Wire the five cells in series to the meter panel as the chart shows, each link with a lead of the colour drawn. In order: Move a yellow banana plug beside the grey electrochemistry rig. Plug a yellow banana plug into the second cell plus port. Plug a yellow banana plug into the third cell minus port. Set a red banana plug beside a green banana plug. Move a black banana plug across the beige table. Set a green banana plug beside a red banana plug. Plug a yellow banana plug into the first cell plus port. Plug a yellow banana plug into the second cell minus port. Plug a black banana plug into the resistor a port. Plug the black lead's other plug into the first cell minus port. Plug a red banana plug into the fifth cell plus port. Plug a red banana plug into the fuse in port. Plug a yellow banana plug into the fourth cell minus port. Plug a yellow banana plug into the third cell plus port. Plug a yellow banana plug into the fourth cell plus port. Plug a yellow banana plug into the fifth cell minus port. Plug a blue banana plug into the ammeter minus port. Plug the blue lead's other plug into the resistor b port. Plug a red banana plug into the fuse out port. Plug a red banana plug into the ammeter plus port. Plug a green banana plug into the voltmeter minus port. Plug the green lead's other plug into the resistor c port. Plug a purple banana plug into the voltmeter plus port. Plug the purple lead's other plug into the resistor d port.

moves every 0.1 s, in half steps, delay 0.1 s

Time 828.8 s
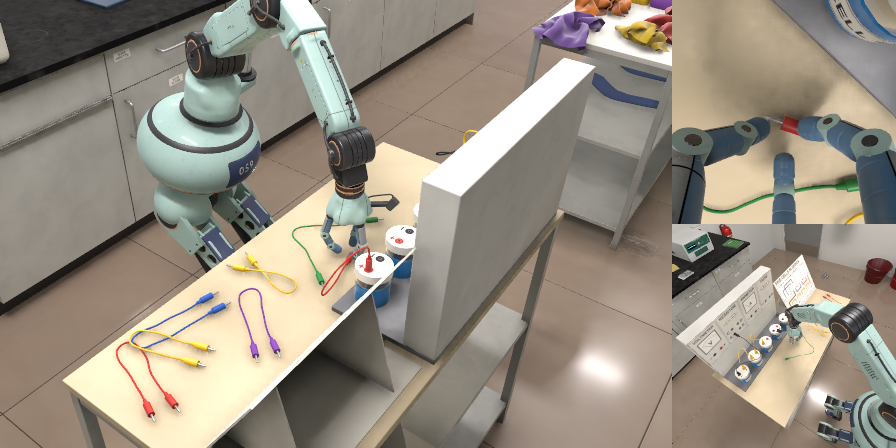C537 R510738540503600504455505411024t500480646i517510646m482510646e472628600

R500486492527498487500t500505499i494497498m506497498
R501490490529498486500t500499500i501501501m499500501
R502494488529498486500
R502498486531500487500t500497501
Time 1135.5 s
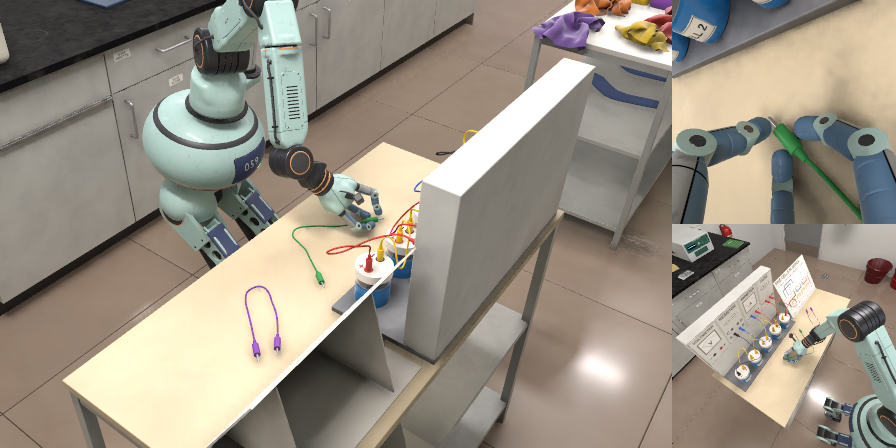C537 R524741571570569517433572483022t500480647i518508646m484508646e467624603

Rt500505498i496500499m503500499
R502508501t500507497i492498497m507498497
R502508501t500509496i490496496m510496496
R500506500i491497496
R500504500
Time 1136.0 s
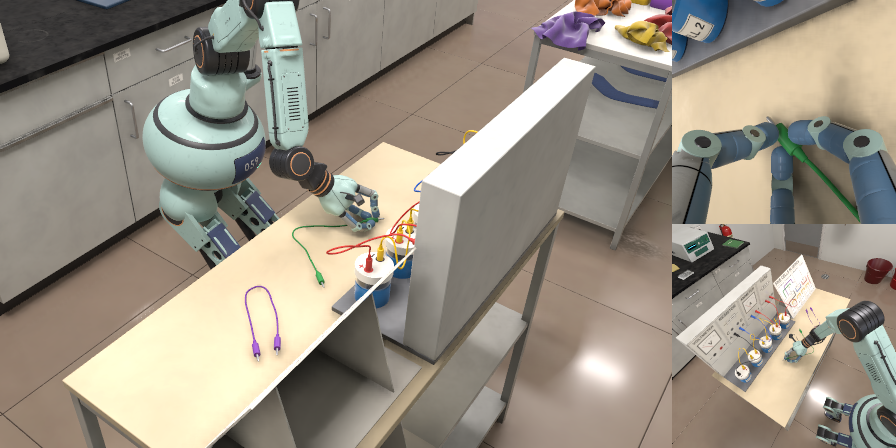C537 R524742571570569517433572483009t500489643i513504644m488504644e467624603

hold
Rt500502500m506499498
hold
R501504498
Rm507500497
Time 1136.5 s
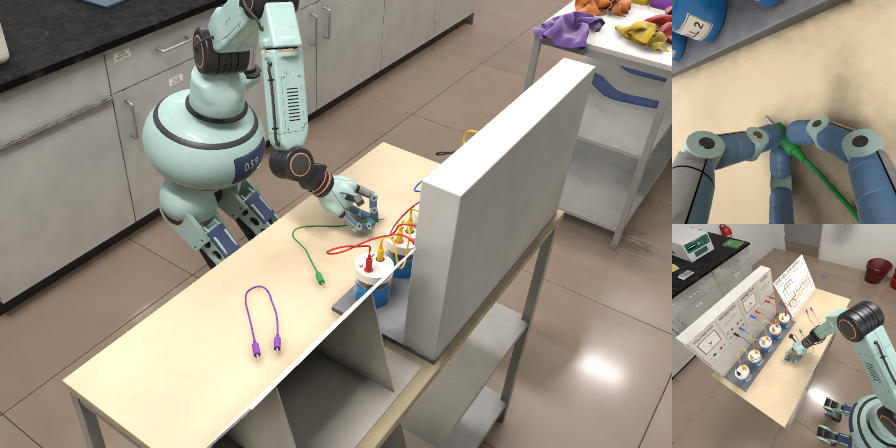C537 R524742571570569517433572483008t500489644i512504643m488503644e467624603

hold
Ri494500498
hold
Rt500502499
hold
R502502501
R502500501
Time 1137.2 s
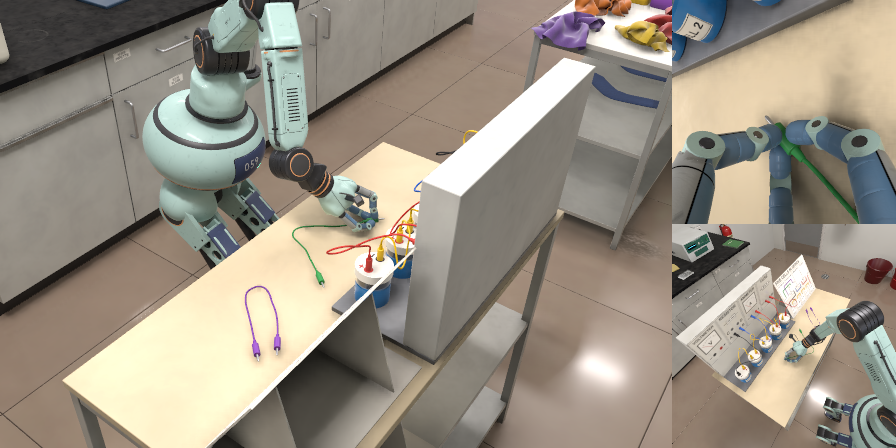C537 R524742571570569517433572483008t500489644i512504644m488503644e467624603

R504496501
R504488501
R504480501t500501499i493499497
R506478502
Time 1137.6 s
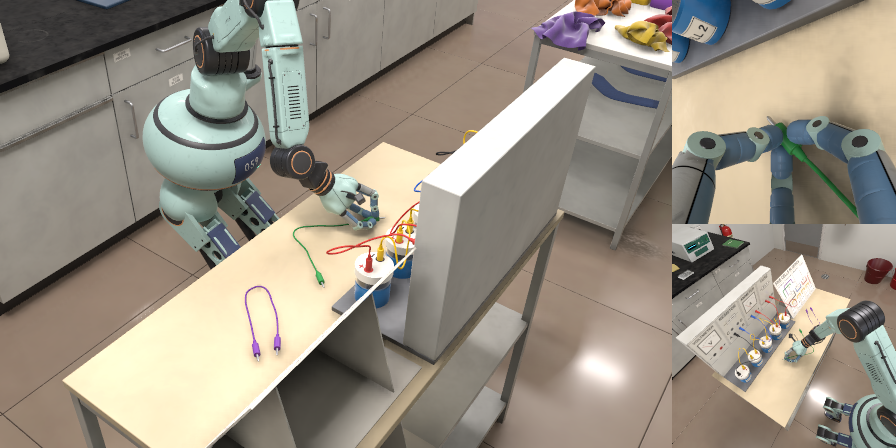C537 R524740571570569517433572483007t500490643i513504644m488504644e467623604

R505480504
R506484502
R506488500
R504494499i492499497
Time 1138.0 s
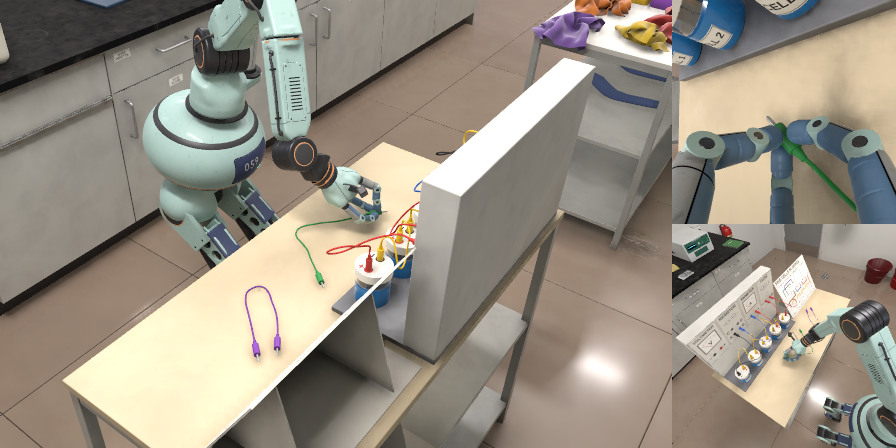C537 R526736571570569517433572483007t500490643i513504644m488504644e467621606

hold
hold
R502494507503500497500
R505486516507500492500
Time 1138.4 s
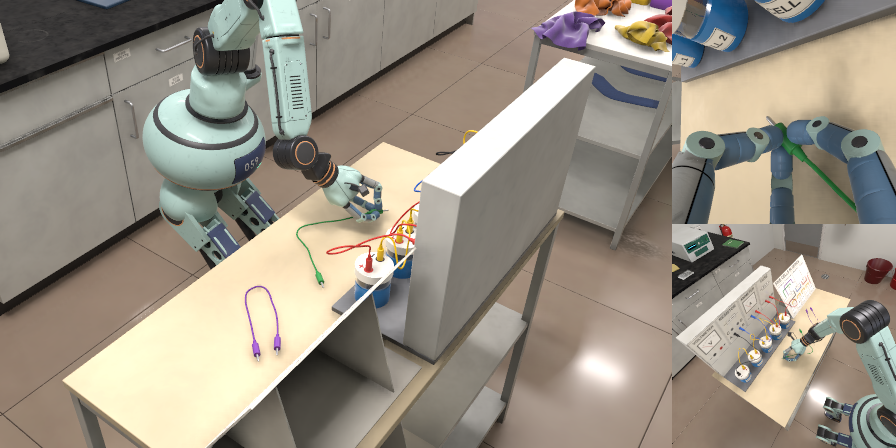C537 R526736572571568518434573484007t500490643i512504644m488504644e467620607

R513476527513500485500i493499497
R516470536517500478500
R521464548520500475500
R525464556521500473500
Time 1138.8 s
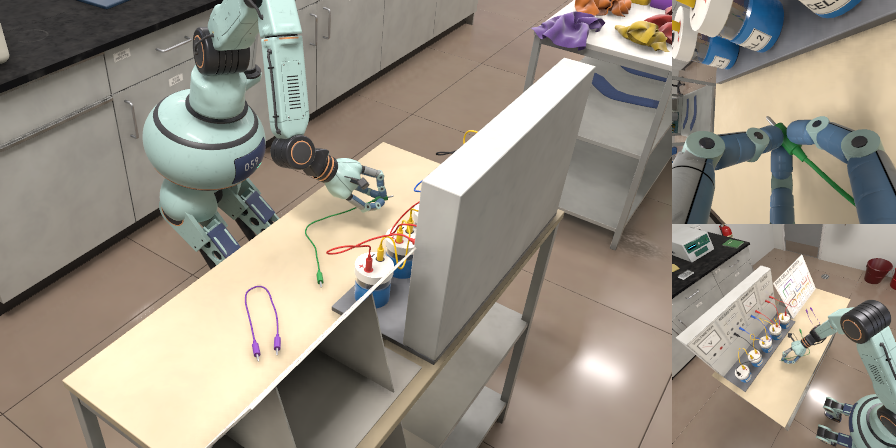C537 R530729580580555524445583493007t500490643i512504644m488504644e467620607

R529464561520500477500
R532464566517500478500
R533468569514500481500
R534474573514500483500
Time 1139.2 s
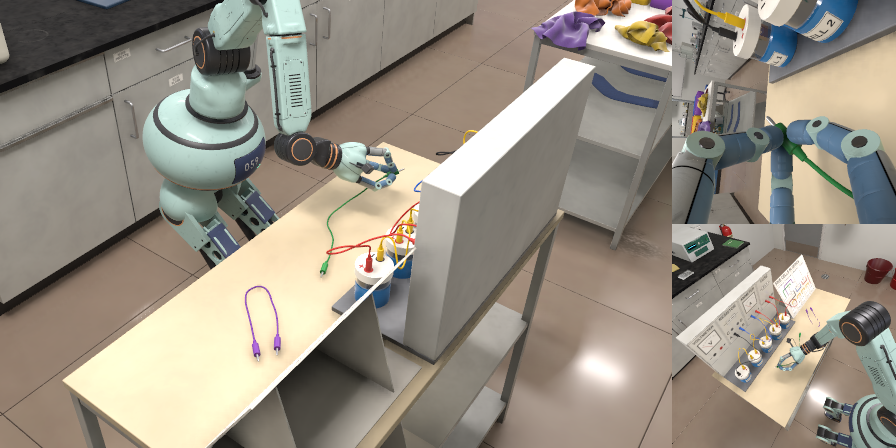C537 R537721594587539530459591504007t500491643i512504644m488504644e469618611

R534478573510500487500
R534480573510498488500
R534480571508498488500
R536478568506498487500
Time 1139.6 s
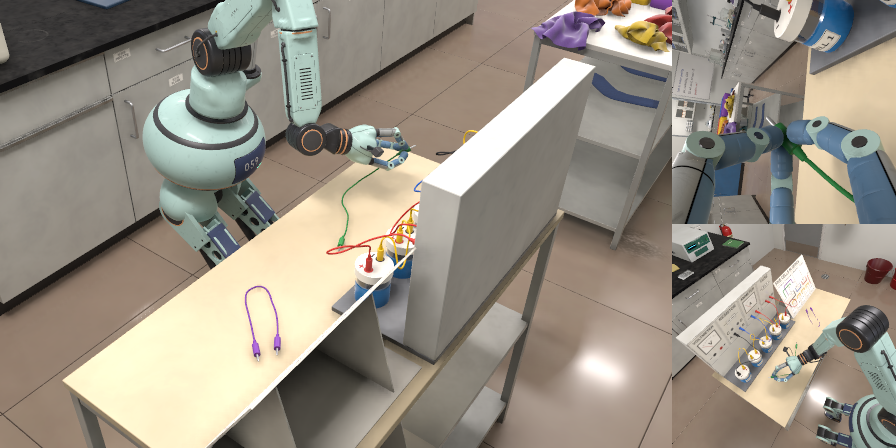C537 R545716610590528533467594510007t500491643i512504644m488504644e474617616

R537476562503498490500
R541476563500496492500
R546474562499496491500
R547474559495496494500
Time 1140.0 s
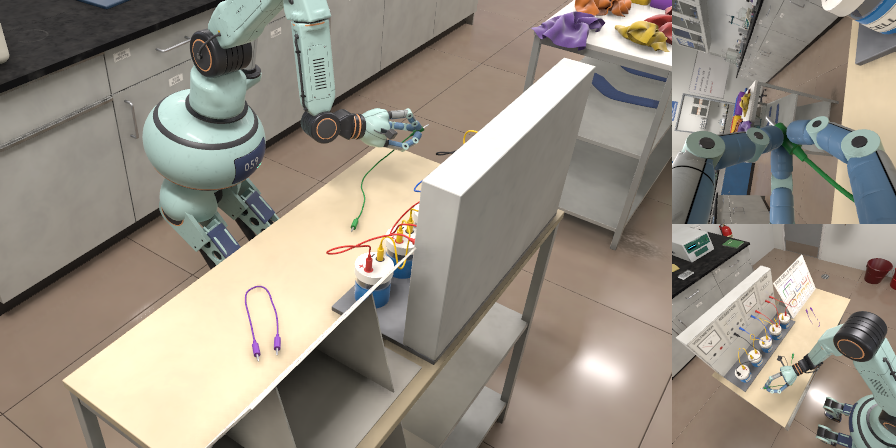C537 R554710624591522535473596510007t500491643i512504644m488504644e478615624

R547470557490496497500
R548468555486498498500
R549466553485498500500
R547466552485498502500
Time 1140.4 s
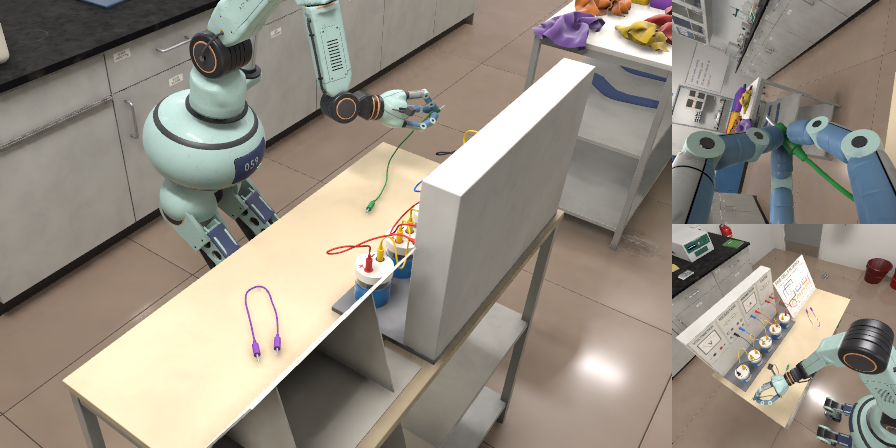C537 R565704636591524535474597501007t500491643i512504644m488504644e479610634

R550460549483500501500
R555456546480502502500
R560454535482504505500
R562454523481506507500
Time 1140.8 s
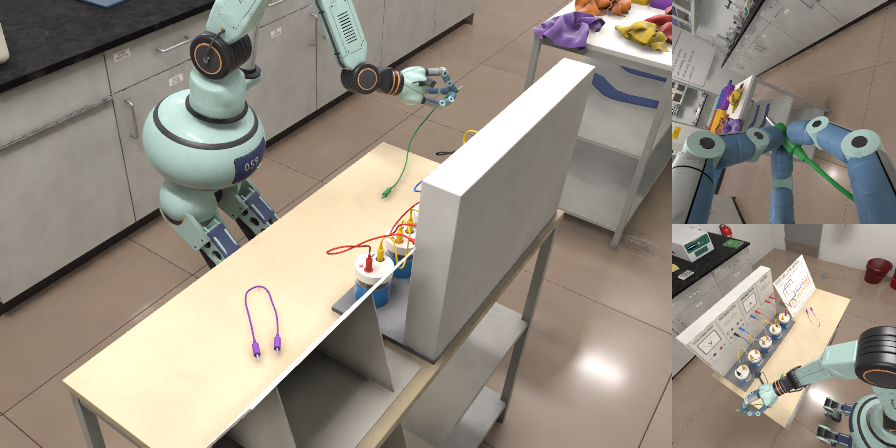C537 R576695645590530530472595488007t500491643i512504644m488504644e475604644

R563454511481510509500
R562460503480512511500
R560462496479514512500
R556466488481516513500
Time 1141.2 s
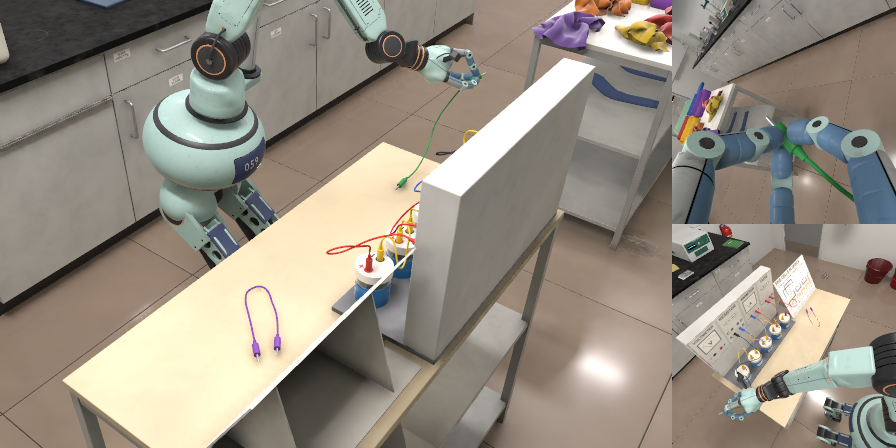C537 R590686646590540518464590477007t500491643i512504644m489504644e472601650

R550470480481518515500
R544476474480520517500
R539480468480520517500
R535482463482522517500
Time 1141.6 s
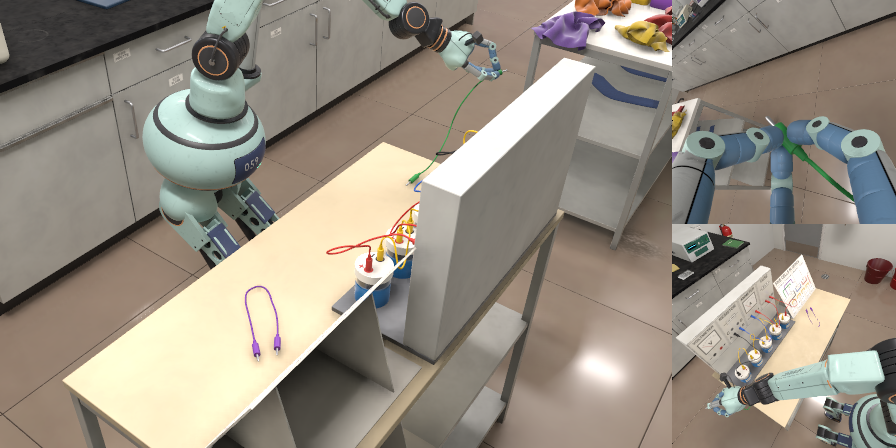C537 R600681640585552500450582471007t500491643i512504644m489504644e474602652

R535484456484526518500
R535484456484526518500
R529490454486526519500
R521494454488528517500
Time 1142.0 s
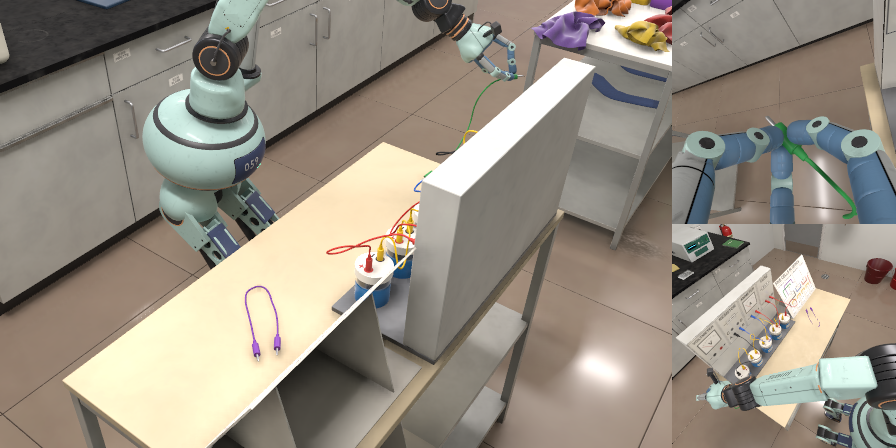C537 R606679630575562478434570473007t500491643i512504644m489504644e480605653

R510500449487530515500
R501506444486530512500
R496508438484532510500
R493510435482530509500
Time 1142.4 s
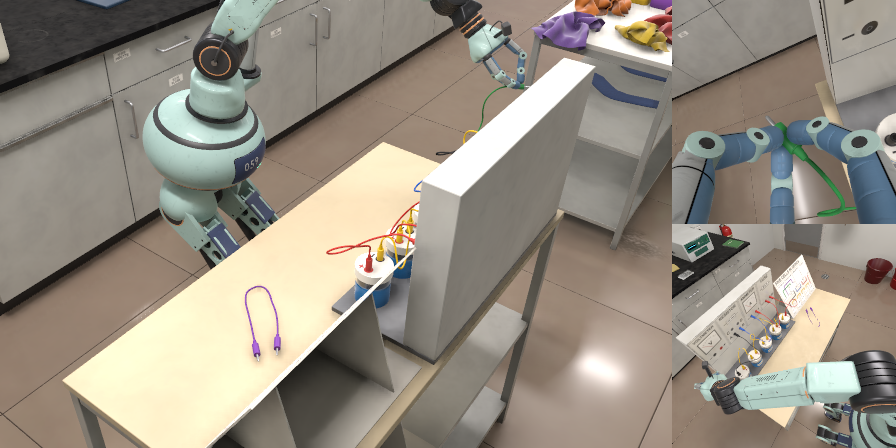C537 R606680618561566456422561483007t500491643i512505644m489504644e486609653

R493510435481530507500
R492512431480532502500
R497520434482532498500
R501528437482530497500
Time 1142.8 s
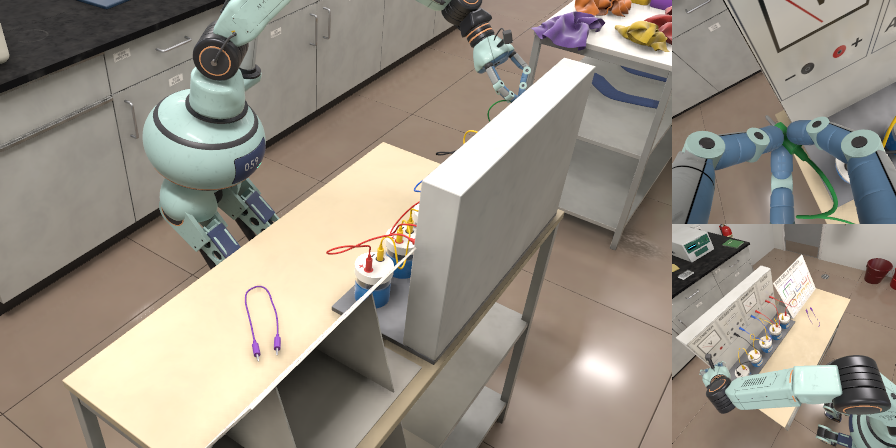C537 R605683603547561436418557494007t500491643i512505644m489504644e493616652

R500536439481528494500
R498538447483524493500
R498532460487518494500
R499520475491510495500
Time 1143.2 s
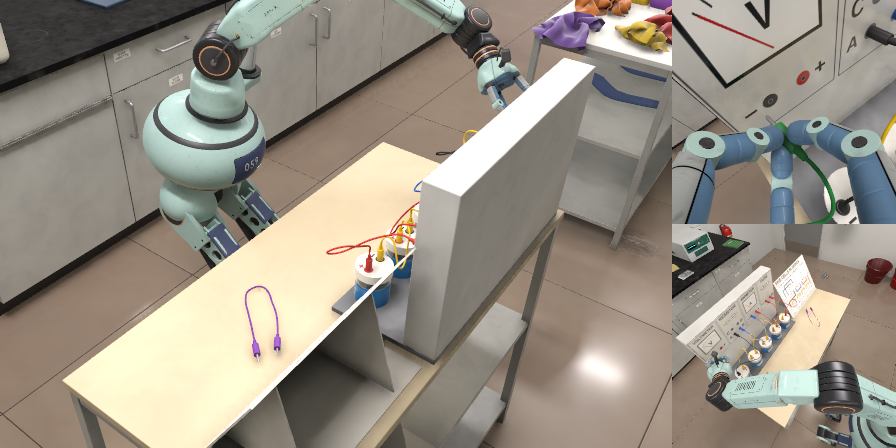C537 R604689591537551422420560502007t500491643i512505644m489504644e501624651

R500510487495504496500
hold
hold
hold
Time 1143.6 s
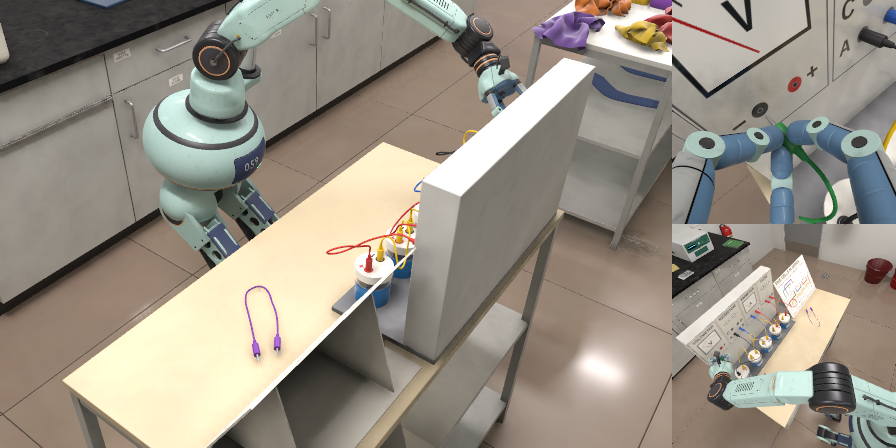C537 R604690589536548420421562502007t500491643i512505644m489504644e502625650

hold
hold
hold
hold
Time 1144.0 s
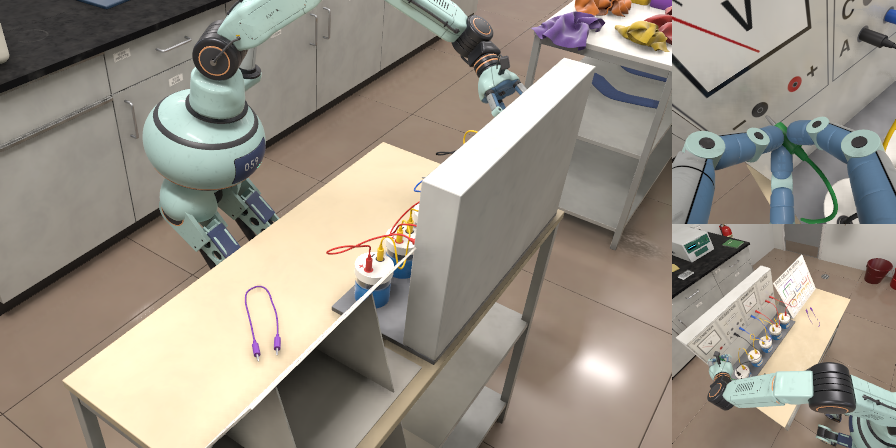C537 R604690589536548420421562502007t500491643i512505644m489504644e502625650

hold
hold
hold
hold
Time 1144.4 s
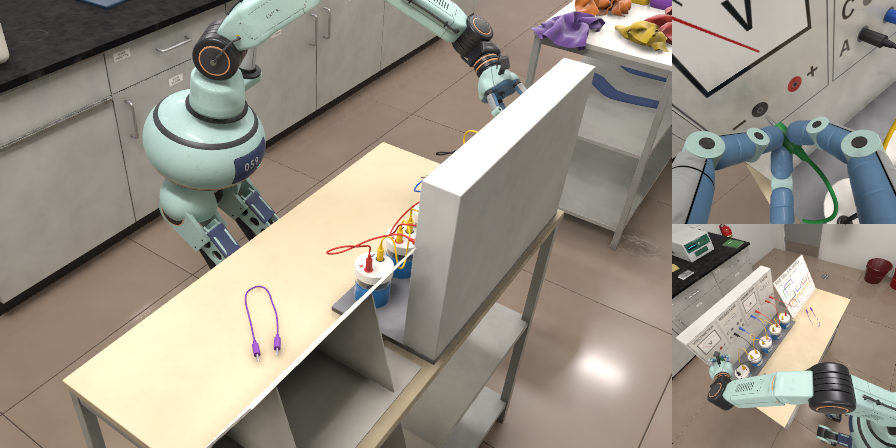C537 R604690589536548420421562502007t500491643i512505644m489504644e502625650

hold
hold
hold
hold
